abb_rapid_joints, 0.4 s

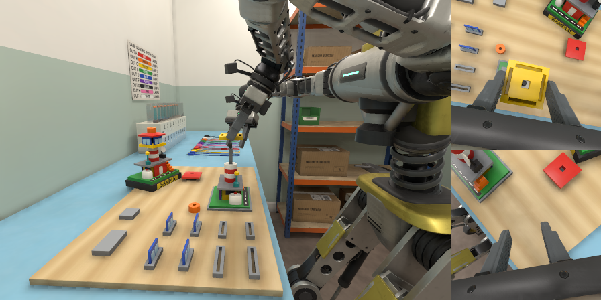R joints 87 81 -93 126 -84 57 -20, 379 -230 125, 23 44 -87, 88 -47 0, 42. L joints 111 10 -99 119 -102 86 111, 379 -18 193, 50 2 -87, 3 -100 0, 57. Torso joints 380. Base. Camera 349 543 274, 8 -97 -22, -100 -8 0
T_ROB_R: MoveAbsJ [87.1,81.0,-93.0,126.4,-83.8,57.2,-19.9], vmax, fine, tool0;
T_ROB_R: g_MoveTo 42.5;
T_ROB_L: MoveAbsJ [111.3,10.1,-98.9,118.6,-102.4,85.9,111.0], vmax, fine, tool0;
T_ROB_L: g_MoveTo 57.3;
Set_torso [379.7];
Set_base [0.0,0.0,0.0];

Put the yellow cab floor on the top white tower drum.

T_ROB_L: MoveAbsJ [110.7,10.0,-99.5,118.6,-103.1,85.6,111.4], vmax, fine, tool0;
T_ROB_L: g_MoveTo 47.4;
